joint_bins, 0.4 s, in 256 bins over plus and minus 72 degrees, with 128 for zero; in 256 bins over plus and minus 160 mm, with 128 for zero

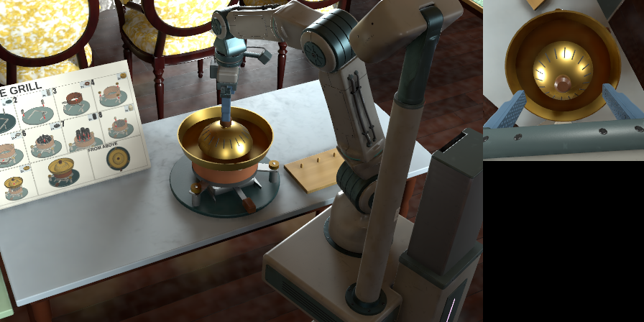R joints -68 16 -72 110 17 66 -51, 468 43 258, 0 0 -100, -65 76 0, 110. Torso joints 481. Base. Camera -562 1066 1259, 53 -56 -63, -71 -71 3

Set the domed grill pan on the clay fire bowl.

96 98 113 126 96 137 156 255 128 128 128 128
